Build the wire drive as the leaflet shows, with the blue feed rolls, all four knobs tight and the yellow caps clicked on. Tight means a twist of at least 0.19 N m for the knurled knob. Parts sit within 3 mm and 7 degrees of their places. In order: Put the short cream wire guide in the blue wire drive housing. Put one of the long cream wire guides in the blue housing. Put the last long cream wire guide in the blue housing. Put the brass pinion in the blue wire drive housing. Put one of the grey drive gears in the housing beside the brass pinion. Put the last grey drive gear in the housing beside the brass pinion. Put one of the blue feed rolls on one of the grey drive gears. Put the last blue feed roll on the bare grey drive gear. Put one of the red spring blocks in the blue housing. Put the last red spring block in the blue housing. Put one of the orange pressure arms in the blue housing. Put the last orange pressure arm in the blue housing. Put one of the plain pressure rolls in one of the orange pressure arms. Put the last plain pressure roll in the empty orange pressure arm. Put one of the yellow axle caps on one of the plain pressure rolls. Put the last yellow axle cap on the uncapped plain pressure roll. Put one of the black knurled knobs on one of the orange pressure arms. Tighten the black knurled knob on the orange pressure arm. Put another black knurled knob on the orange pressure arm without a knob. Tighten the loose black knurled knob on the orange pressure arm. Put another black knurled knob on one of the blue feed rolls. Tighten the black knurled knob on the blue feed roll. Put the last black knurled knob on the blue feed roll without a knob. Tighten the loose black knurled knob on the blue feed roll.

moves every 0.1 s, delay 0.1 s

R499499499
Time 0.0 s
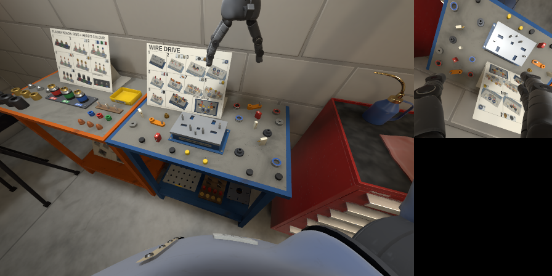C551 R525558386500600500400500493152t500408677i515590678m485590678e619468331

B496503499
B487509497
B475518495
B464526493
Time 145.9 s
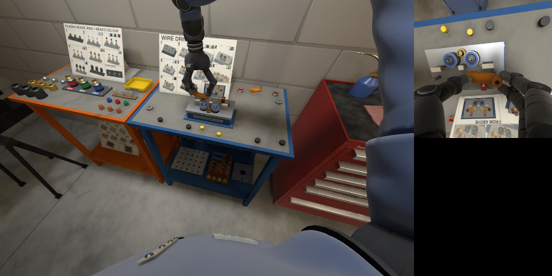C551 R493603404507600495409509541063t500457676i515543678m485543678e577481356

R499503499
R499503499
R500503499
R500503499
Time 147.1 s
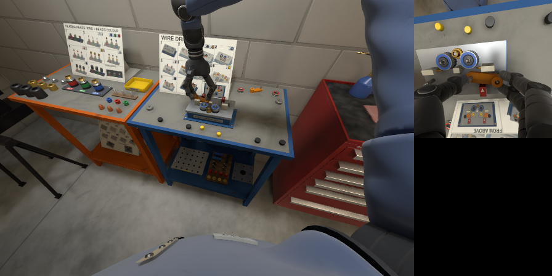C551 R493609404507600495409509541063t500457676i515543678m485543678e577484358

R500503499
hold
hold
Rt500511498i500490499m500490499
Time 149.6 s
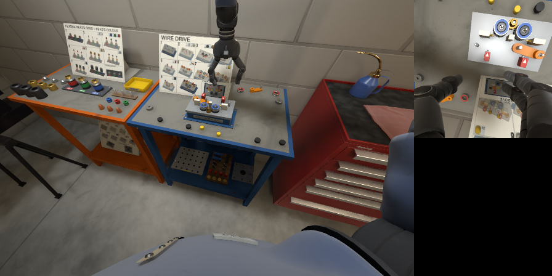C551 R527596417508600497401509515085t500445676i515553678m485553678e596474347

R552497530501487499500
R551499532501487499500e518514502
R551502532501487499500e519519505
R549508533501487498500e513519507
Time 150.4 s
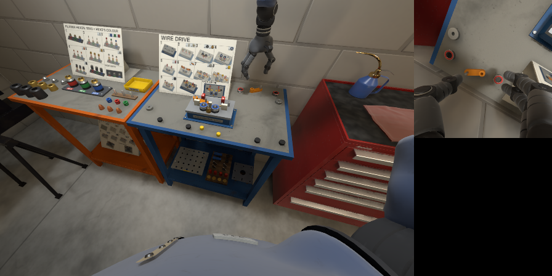C551 R569602444509600502403509477085t500445676i515553678m485553678e610485348

R511530509501496499500e507530512
R504520504
R500511501
R498503500
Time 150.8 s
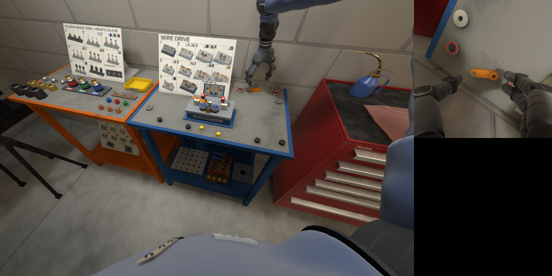C551 R575615449510599502405510471085t500445676i515553678m485553678e613496352

R498501499501500500500
R499499499
hold
R499499499
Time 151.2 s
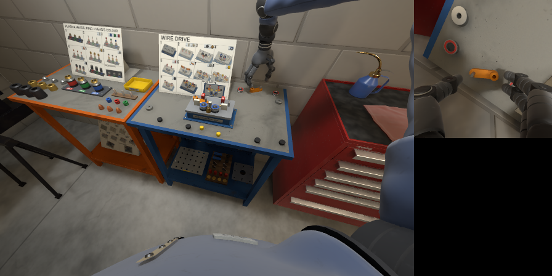C551 R575616449510599503405510471085t500445676i515553678m485553678e614497352

R499505500
R500512501
R501518502500501500500
R501520502e501522509
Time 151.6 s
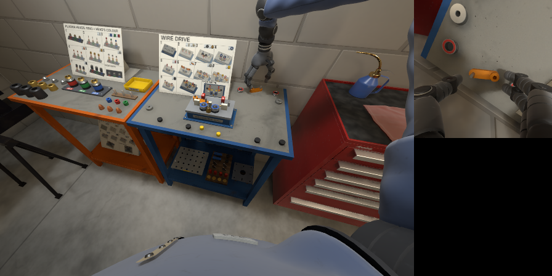C551 R575619450510599503405510471085t500445676i515553678m485553678e614499353

R500516500e504522507
R499509499e504518505
R498502499
hold
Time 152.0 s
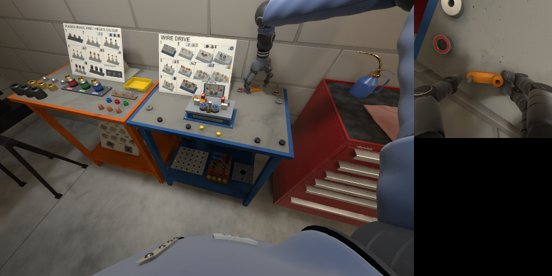C551 R576626450510599503405510472085t500445676i515553678m485553678e615505355

R498498499
Rt500505500i500495500m500495500
hold
Rt500505500i500495500
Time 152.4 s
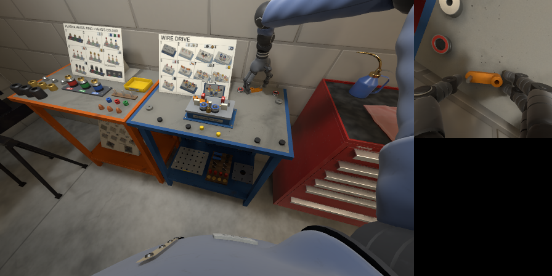C551 R576627450510599503405510472084t500446676i515553678m485552678e615506355

Rt500505500i500495500m500495500
Rt500505500i500495500m500495500
Rt500505500i500495500m500495500
Rt500505500i500495500m500495500
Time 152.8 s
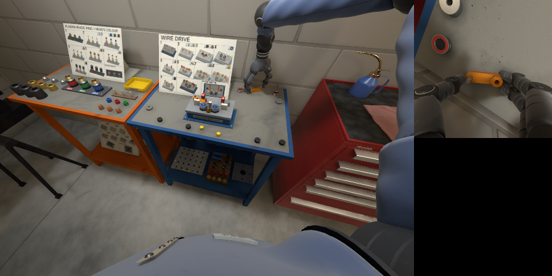C551 R576627450510599503405510472071t500453676i515546678m485546678e615506355

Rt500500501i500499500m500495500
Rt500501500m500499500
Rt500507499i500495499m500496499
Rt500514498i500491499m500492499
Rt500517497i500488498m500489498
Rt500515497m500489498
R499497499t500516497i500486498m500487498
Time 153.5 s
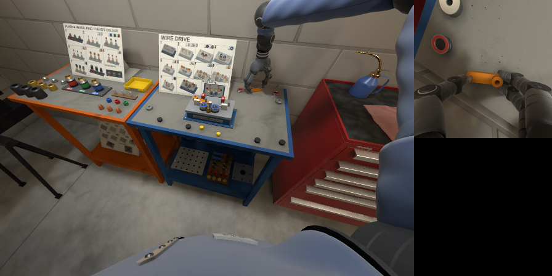C551 R576627450510599503405510472064t500457677i515544678m485542678e615506355

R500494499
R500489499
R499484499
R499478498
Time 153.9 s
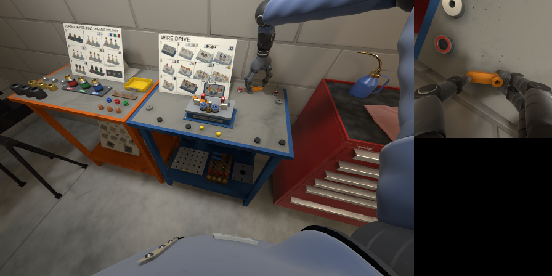C551 R576624450510599503405510472063t500457676i515543678m485542678e615505355

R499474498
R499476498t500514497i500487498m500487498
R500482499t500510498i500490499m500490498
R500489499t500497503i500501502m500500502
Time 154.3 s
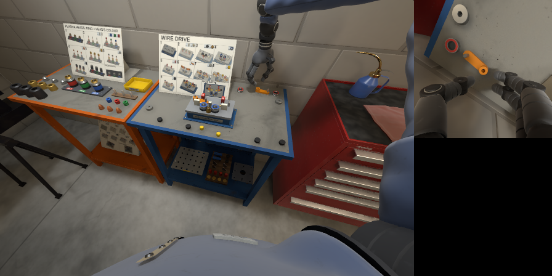C551 R576616450510599503405510472035t500472674i515530676m485530676e616501353

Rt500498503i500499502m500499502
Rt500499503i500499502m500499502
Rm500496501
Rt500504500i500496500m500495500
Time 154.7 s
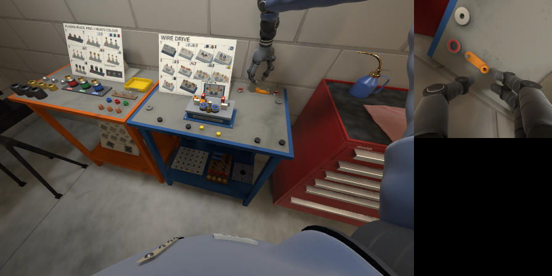C551 R576613450510599503405510472031t500473676i515527678m485526678e615499353

Rt500505500i500495500m500495500
Ri500495500m500494500
Rt500492500i500506500m500507500
Rt500482500i500516500m500517500
